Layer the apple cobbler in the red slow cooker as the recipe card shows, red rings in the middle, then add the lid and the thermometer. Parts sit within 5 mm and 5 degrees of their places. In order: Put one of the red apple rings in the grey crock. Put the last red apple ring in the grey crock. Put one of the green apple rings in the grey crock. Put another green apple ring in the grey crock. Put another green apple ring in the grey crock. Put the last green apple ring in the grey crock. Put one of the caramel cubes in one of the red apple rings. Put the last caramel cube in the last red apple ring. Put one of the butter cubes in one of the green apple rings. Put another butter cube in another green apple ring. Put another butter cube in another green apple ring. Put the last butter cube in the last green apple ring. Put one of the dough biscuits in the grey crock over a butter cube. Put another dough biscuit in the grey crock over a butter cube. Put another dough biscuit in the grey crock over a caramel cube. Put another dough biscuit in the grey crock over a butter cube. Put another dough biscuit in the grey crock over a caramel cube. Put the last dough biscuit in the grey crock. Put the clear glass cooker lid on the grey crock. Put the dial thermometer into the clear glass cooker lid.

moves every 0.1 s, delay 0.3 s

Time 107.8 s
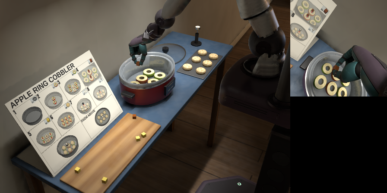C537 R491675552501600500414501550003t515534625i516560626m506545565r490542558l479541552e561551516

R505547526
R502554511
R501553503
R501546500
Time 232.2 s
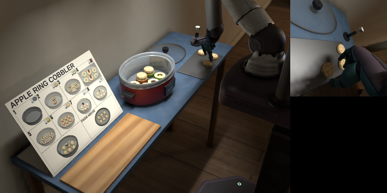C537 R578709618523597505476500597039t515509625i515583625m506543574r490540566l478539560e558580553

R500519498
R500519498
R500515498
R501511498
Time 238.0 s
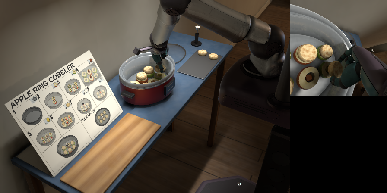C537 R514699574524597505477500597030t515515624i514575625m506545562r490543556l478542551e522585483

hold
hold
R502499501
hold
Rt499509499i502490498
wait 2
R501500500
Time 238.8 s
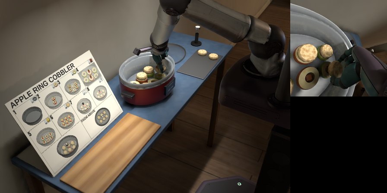C537 R514699574524597505477500597030t515515624i515575625m506545562r490543556l478542551e522585484

R501503500
R501505500
R501507500
R501508500
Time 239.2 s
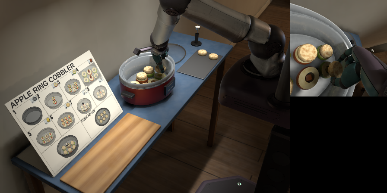C537 R514699574524597505477500597030t514515624i516574625m506545562r490543556l478542551e522585484

R501508500t501509500i500491499
R501508501
R501508501
R502507501
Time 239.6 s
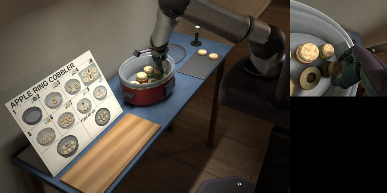C537 R514701574524597505477500597030t514515624i515574625m506545562r490543556l478542551e521587484

R501506500
R501505500
R501504500t502510499
R501504500
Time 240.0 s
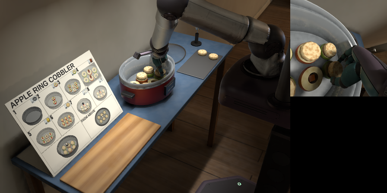C537 R514704574524597505477500597030t514515625i515574625m506545562r490543556l478542551e520589485

R501504501
R501505501
R501504501
R501499500
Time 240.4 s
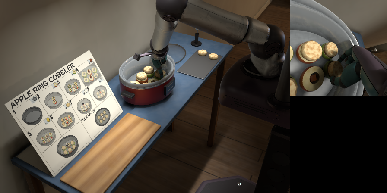C537 R514705574524597505477500597030t516515625i515574625m506545562r490543556l478542551e520590485

hold
hold
hold
hold
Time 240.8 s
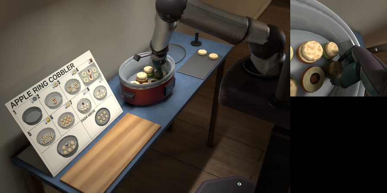C537 R514706574524597505477500597030t515515625i514574625m506545562r490543556l478542551e520591485

hold
Rt500507499i501493499
Rt500503500i501497500
Rt500499500i500501500
Rt500497500i500503500
Rt500495500i500505500
Rt500493500i500509500m500499505r500499502l500499501
Rt500497500i500507500m500499506r500498506l501498505
Rt500500499i500503500m500500506r500498504l500499504
Rt500502500m500500506r500499507l501499506
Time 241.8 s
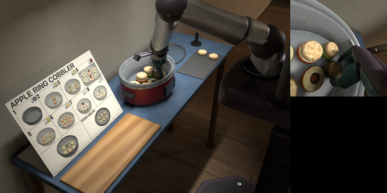C537 R514706574524597505477500597036t515511625i515579626m506545563r490543556l478542551e520591485

Rm500499505r500499505
Rm500499504r500499505l501499504
Rr500500502l500500502
Rm500500501l500500501
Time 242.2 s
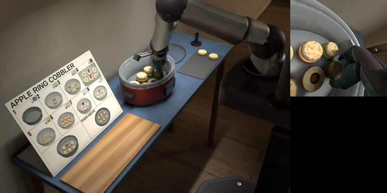C537 R514706574524597505477500597040t515509624i515584626m506544571r490541563l479540557e520591485

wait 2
R502488500
R502475500
R503460503
R505449506500500501500
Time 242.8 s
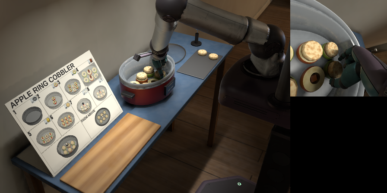C537 R514705574524597505477500597039t515510625i515584626m506543574r490540566l479539559e520590485

R509443510
R513441514500501502500
R521446522499502503500
R529453530499502504500
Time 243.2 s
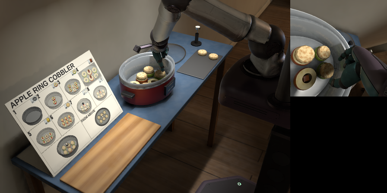C537 R515691575523597506477500597039t515510625i515584626m506543574r490540566l479539559e526579484

R536466540499502504500
R541477545499502505500
R543486548499503505500
R544490549499503506500
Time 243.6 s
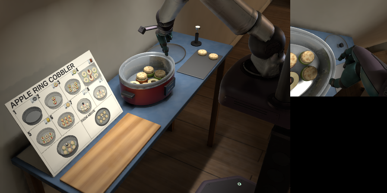C537 R522676583520598504479500598039t515510625i515584626m506543574r490540566l479539559e536566490

R545494548499503506500
R546496547499502506500
R546499548499502506500
R545501549500502505500
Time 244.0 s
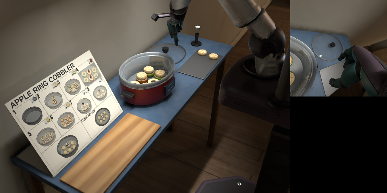C537 R535673598514599502482500598039t515510625i515584626m506543574r490540566l479539559e545559508

R544503550500503505500
R543504550500503505500
R543507550500503506500
R544511549500502506500
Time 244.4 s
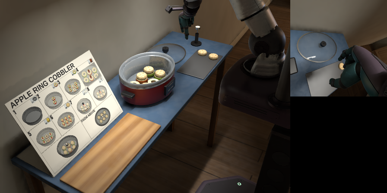C537 R548673613509600501484500599039t515510625i515584626m506543574r490540566l479539559e558557526

R544517548500502505500
R542523546500502505500
R538530541500502504500
R532537536500502503500
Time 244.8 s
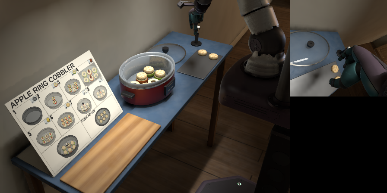C537 R561676629504600500486500599039t515510625i515584626m506543574r490540566l479539559e574559542

R526545529500502502500
R520552524
R515554518
R510553514501501500500
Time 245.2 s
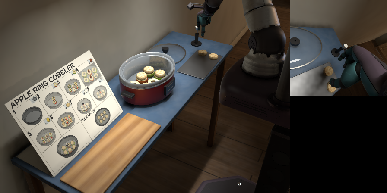C537 R572687641500600500488500599039t515510625i515584626m506543574r490540566l479539559e585569556

R506545509
R504536504
R502523501
hold
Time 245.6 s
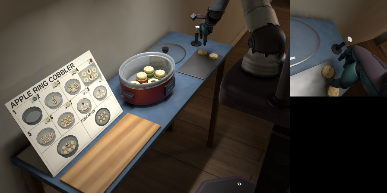C537 R576704647500600500489500599039t515510625i515584626m506543574r490540566l479539559e588582566

hold
hold
hold
hold
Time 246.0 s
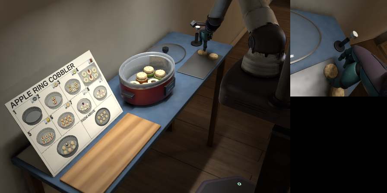C537 R576710647500600500490500599039t515510625i515584626m506543574r490540566l479539559e588586569

hold
R500499498
hold
R499499498
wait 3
R501502498
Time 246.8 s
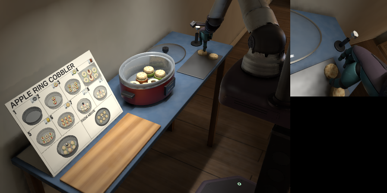C537 R576710647500600500490500599039t515510625i515584626m506543574r490540566l479539559e588586569

R502505498
R502509498
R502513499
R501515499
R501516499
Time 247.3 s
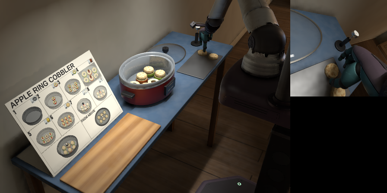C537 R576711647500600500490500599039t515510625i515584626m506543574r490540566l479539559e588587569

R501514499500500500500
R501512499
hold
hold
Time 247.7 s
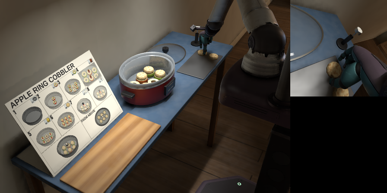C537 R576716647500600500490500599039t515510625i515584626m506543574r490540566l479539559e588591571

hold
hold
hold
Rt500503500i500496500
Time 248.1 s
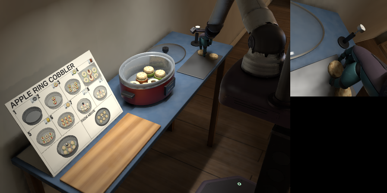C537 R576718647500600500490500599039t515510625i515584626m506543574r490540566l479539559e588593572

hold
Rt500503500i500496500
Rt500503500i501495500
Rt500503500i501495500
Rt500504500i500494500
Rt500499500i500499500
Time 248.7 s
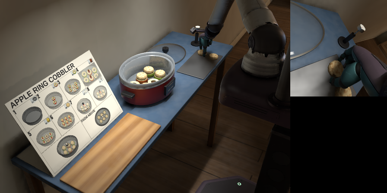C537 R576718647500600500490500599033t515513625i515579626m506543574r490540566l479539559e588593572

Rt500504499i500496499
Rt501509499i501491499m500500497r500500497l500500497
Ri501492499l501500497
Rt500510499i500491499m500500497r500500497
Rm500500497r500500497l501501498
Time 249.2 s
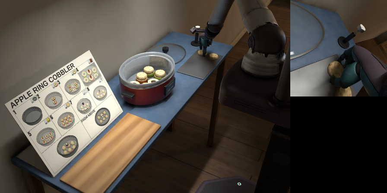C537 R576718647500600500490500599030t515514625i515576625m506543574r490541566l479539559e588593572

Rm500500497l500500498
Ri501490499m500500497r500500497l500500498
Rm500500497r500501497l500500498
hold
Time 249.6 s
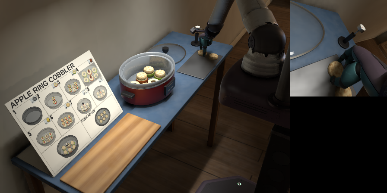C537 R576718647500600500490500599029t515515624i514575626m506544569r490541561l479540555e588593572

Rm500500497r500501497l500501498
R500493499
R500483499
R499469498m500501498r500501499l500501499
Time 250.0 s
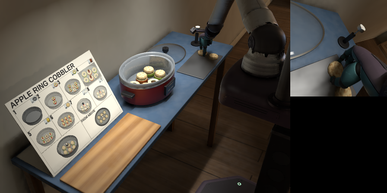C537 R576718647500600500490500599029t515515624i514575626m506544566r490541558l479540553e588593572

R497455497
R495445494
R493440490500499500500
R491438485
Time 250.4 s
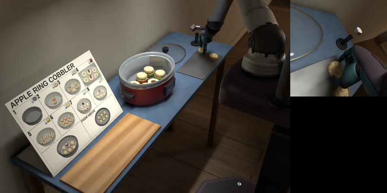C537 R576711647500600500490500599030t515515624i514575626m506544563r490542557l478541551e588587569

R488437481
R483441475500498500500
R476447467
R469457459499497500500
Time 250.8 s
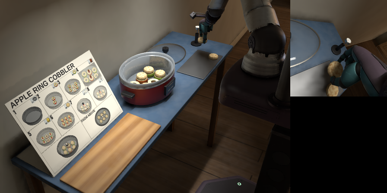C537 R573692643500600500489500599030t515515624i514575626m506545563r490542557l478541551e587573560

R464466453
R461474450499498500500
R460480449500498500500
R460484448500498500500
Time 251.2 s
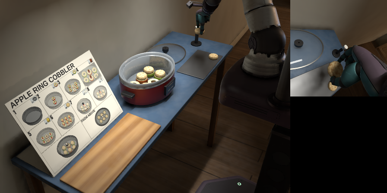C537 R565678632500600500487500599030t515515624i514575626m506545563r490542557l478541551e581561547

R459487448500498500500
R458489447500498500500
R458492447500498500500
R459494446500498500500
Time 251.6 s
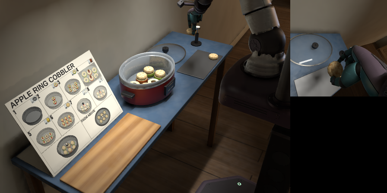C537 R552672617500600500484500599030t515515624i514575626m506545563r490542557l478541551e570554532

R460495446500498500500
R461496446499498500500
R460497445499497500500
R459499446
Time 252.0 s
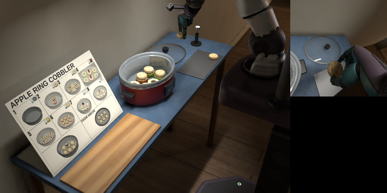C537 R539670600500600500482500598030t515515624i514575626m506545563r490542557l478541551e559552517

R458500447500498500500
R459503449500498500500
R460505449
R463510450500498500500
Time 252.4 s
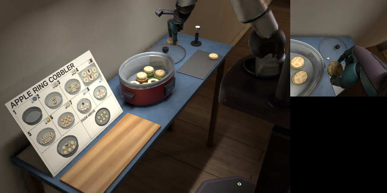C537 R526670583500600500480500598030t515515624i514575626m506545563r490542557l478541551e551553500

R463514451500498500500t499509499i502490498r500501499
R469524458500498500500
R479538470
R488550483
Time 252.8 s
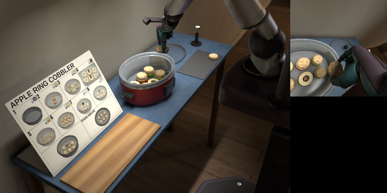C537 R513672568500600500478500598030t515515624i515575626m506545563r490543556l478541551e544558483

R495555492
R498551497
R499543498
R500531499t502509499i501491498
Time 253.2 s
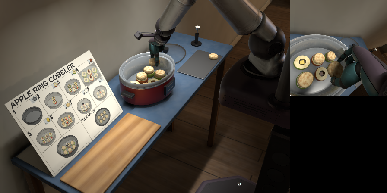C537 R507686560501600500477500597030t513515624i516574625m506545563r490543556l478541551e535568479

R501518500
R501508500
hold
hold
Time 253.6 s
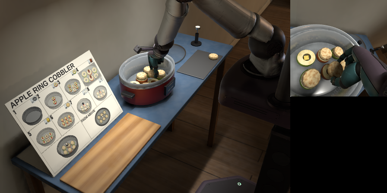C537 R506697560500600500477500597030t514514624i516574625m506545563r490543556l478541551e529575482

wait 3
R502499501
R502499502
hold
hold
Rt502510499i500492499
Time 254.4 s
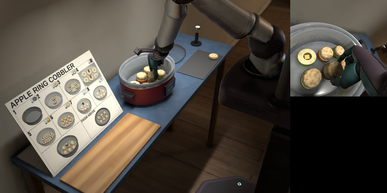C537 R507698560500600500477500597030t514514624i516574625m506545563r490543556l478541551e528576482

hold
hold
R501501500
R501504500
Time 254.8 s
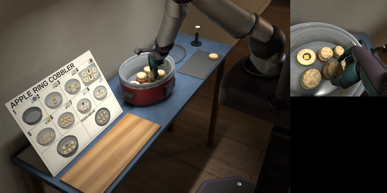C537 R507698560500600500477500597030t515514624i515574625m506545563r490543556l478541551e528576483

R501506500
R502507501
R502508501
R502508501
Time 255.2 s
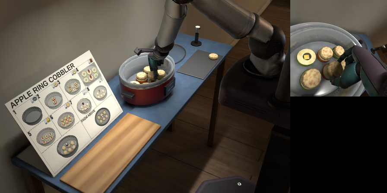C537 R507699560500600500477500597030t516515624i515575625m506545563r490543556l478541551e528576483

R501508501
R501508501
R501508501
R502507501
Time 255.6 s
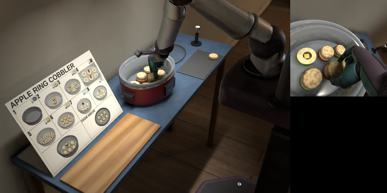C537 R507701560500600500477500597030t516515624i515575625m506545563r490543556l478541551e526578484

R502505501
R502504501
R501503500
R501503500
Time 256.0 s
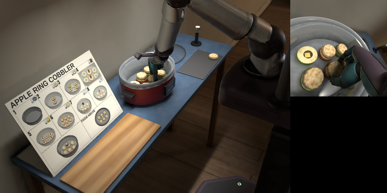C537 R507704560500600500477500597030t516515624i515575625m506545563r490543556l478541551e525580485

R501503500
R501503500t500510499i501491499
R501503500
R501499500
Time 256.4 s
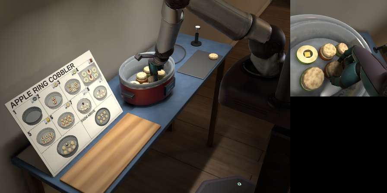C537 R507705561500600500477500597030t516515624i515575625m506545563r490543556l478541551e525581485

hold
hold
hold
hold
hold
